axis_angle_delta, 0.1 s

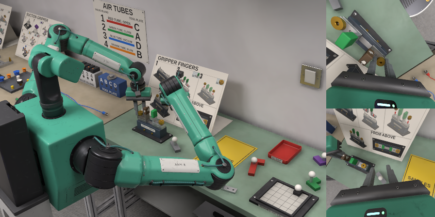R 594 -10 190, 48 39 -79, 62 -78 0, 34. L 562 225 87, 0 0 -100, -68 73 0, 23. Base. Camera -464 -1254 1128, 54 68 -50, 76 -64 -6

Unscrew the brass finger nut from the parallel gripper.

right position: 0.0 0.0 0.0
left position: 0.0 -0.1 0.0; rotation: 0.00 0.00 1.00 27.5; gripper: 0.0
base: 0.0 0.0 0.0
